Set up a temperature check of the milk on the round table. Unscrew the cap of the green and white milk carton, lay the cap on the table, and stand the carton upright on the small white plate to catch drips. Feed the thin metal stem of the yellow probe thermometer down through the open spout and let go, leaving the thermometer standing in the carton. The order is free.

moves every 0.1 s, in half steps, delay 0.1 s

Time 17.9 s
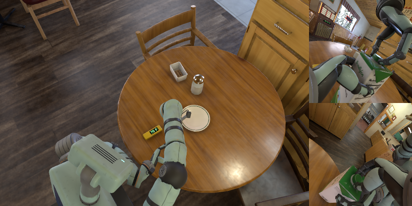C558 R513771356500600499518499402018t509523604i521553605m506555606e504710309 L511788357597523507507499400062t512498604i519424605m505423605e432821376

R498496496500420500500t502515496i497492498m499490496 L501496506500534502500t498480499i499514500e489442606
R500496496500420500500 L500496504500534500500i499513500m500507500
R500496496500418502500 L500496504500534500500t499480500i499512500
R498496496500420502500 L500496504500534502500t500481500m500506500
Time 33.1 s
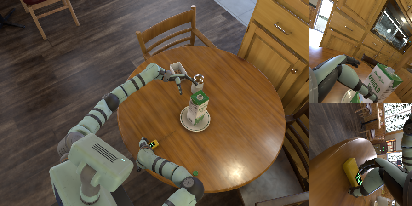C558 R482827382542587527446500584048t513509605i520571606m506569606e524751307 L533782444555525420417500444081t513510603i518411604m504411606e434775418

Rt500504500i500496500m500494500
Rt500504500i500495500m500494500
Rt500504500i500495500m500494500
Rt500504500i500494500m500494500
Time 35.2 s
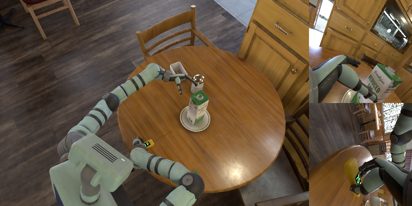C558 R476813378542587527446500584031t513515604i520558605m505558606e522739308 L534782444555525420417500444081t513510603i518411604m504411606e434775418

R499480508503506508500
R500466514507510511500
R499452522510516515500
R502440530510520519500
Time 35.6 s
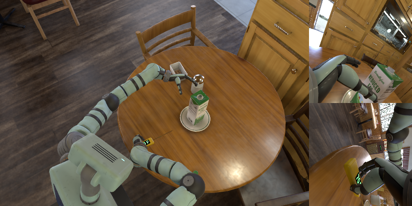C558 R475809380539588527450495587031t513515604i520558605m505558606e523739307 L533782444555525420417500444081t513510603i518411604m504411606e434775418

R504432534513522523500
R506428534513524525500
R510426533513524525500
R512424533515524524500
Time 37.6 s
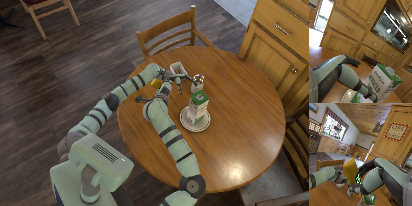C558 R500733412491581558562459567031t513514604i520558605m506558605e521726305 L534782444555525420417500444081t513510603i518411604m504411606e434775418

R560462513515524524500
R566478516513524525500e491502511
R571482518513526523500e487498510
R572484513513526523500
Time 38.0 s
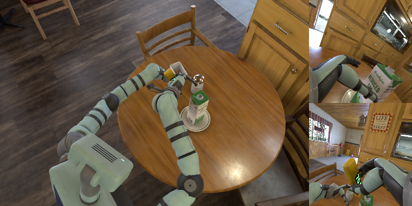C558 R513724416487573567580468550031t513514604i520558605m506558605e519723305 L533782444555525420417500444081t513510603i518411604m504411606e434775418

R570486512515524522500
R570492510515526524500
R570492510513526525500
R565496508513524523500
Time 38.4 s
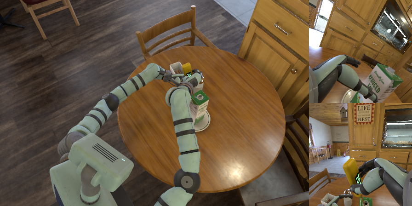C558 R530722420488563577593480531031t513514604i520558605m506558605e516724309 L533782444555525420417500444081t513510603i518411604m504411606e434775418

R561498505513522521500
R553498502510520517500
R538498497510516513500
R518498496
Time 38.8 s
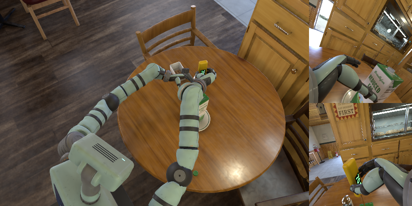C558 R544722423491555583599495514031t513514604i520558605m506558605e509725314 L534782444555525420417500444081t513510603i518411604m504411606e434775418

R503498494
hold
R497498492500502500500
hold
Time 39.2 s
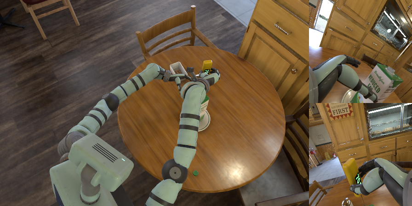C558 R547722424493553585599497510031t513514604i520558605m506558605e507725316 L533782444555525420417500444081t513510603i518411604m504411606e434775418

hold
hold
hold
R497500490
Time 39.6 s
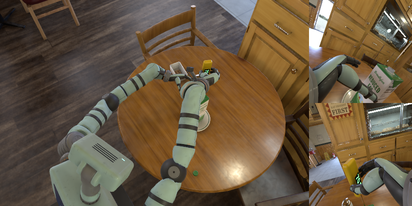C558 R546722424493553585600497510031t513514604i520558605m506558605e506725316 L533782444555525420417500444081t513510603i518411604m504411606e434775418

R497504488500500502500
R497510488
R497516488500498502500
R499526488500498502500e525510491
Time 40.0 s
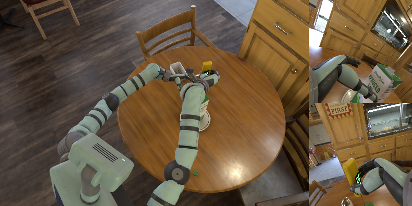C558 R546724423493553584600498510031t513514604i520558605m506558605e509726315 L534782444555525420417500444081t513510603i518411604m504411606e434775418

R499536490500500502500e523510489
R497544492
R497554494
R497560494
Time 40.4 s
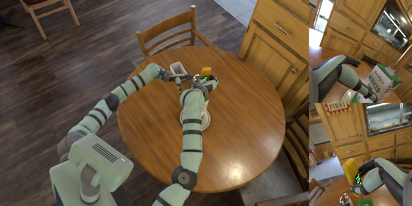C558 R546733422492553585600499510031t513514604i520558605m506558605e515729311 L533782444555525420417500444081t513510603i518411604m504411606e434775418

R499566494
R499564494
R498560496
R498550496e504522502
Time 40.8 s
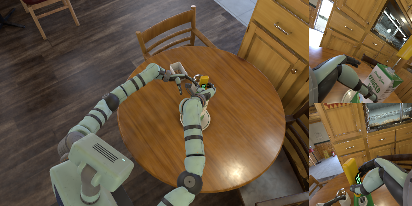C558 R546748422492553585600499510031t513514604i520558605m506558605e520736309 L534782444555525420417500444081t513510603i518411604m504411606e434775418

R497540494e502516502
R497526494
R497516494
hold
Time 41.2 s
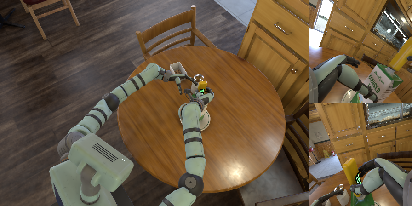C558 R546757422492553584600500510031t513514604i520558605m506558605e522739308 L534782444555525420417500444081t513510603i518411604m504411606e434775418

R500498496
R500498496
hold
Rt500515497i499493498m500492497
Rt500505499i500498499m500497499
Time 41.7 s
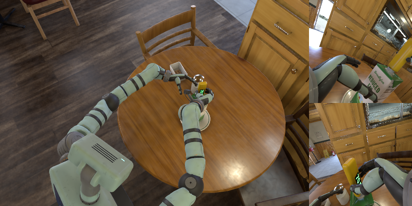C558 R546757422492553584600500510031t513514604i520558605m506558605e522740308 L533782444555525420417500444081t513510603i518411604m504411606e434775418

Rt500499500i500501500m500501500
Rt500499500i500502500
Rt500499500i500502500m500502500
Rt500498500i500503500m500502500
Rt500495500i500507500m500508500
Rt499490500i500513500m500513500
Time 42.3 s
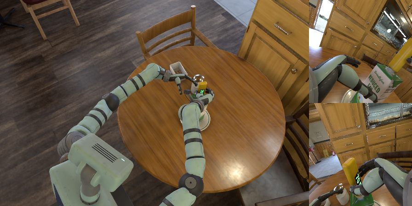C558 R546757422492553584600500510036t513512604i521560605m506560605e522740308 L534782444555525420417500444081t513510603i518411604m504411606e434775418

Rt499487500i500516500m500517500
Rt500485500i499516500m499517500
Rt500491500i499511500
Rt500497500
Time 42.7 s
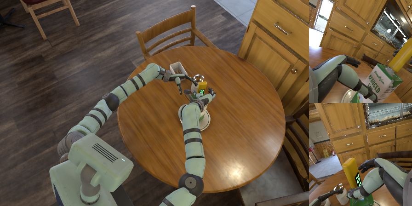C558 R546757422492553584600500510065t513499605i520577606m506577605e522740308 L534782444555525420417500444081t513510603i518411604m504411606e434775418

Rm500502500
R499494492 L494494497
R500490484 L486490500
R501482474 L474486503
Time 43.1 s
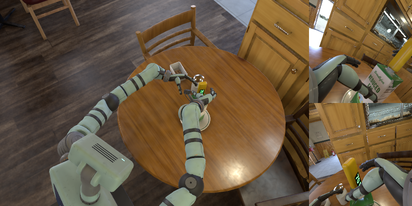C558 R546757422492553584600500510074t513496605i520583606m505583605e522740308 L533782444555525420417500444081t513510603i518411604m504411606e433775418

R500476464 L462484505
R502468449 L453480508
R502460437 L447476512
R504456431 L447476512e469506508
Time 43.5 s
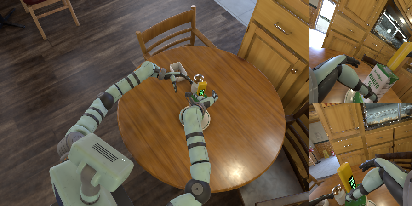C558 R547753415492553585600499510074t513496605i520583606m505583605e528736301 L526779446555525420418500443081t513510603i518411604m504411606e426776421

R506456431 L449478510e474510503
R505462441 L459482509e480504502
R502468453 L468484506500500500500e486498504
R501482472 L482492502
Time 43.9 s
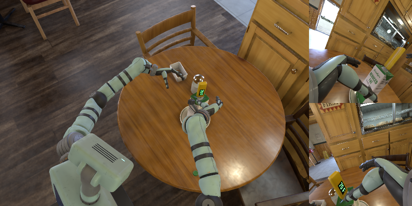C558 R548744401492553585600499510074t513496605i520583606m505583605e535730288 L515775449555526420418500443081t513510603i518411604m504411606e417777423

L494494499
hold
hold
R500496496
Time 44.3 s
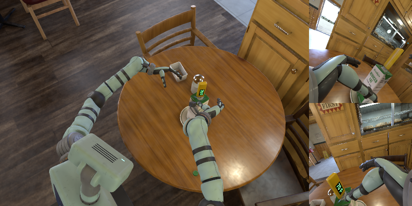C558 R549742398492553584600500510074t513496605i520583606m505583605e536729285 L513774450555525420418500443081t513510603i518411604m504411606e416777423

hold
hold
hold
hold
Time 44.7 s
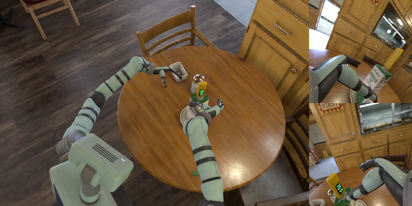C558 R549742398492553584600500510074t513496605i520583606m505583605e536729285 L513774450555525420418500443081t513510603i518411604m504411606e416777423

hold
hold
hold
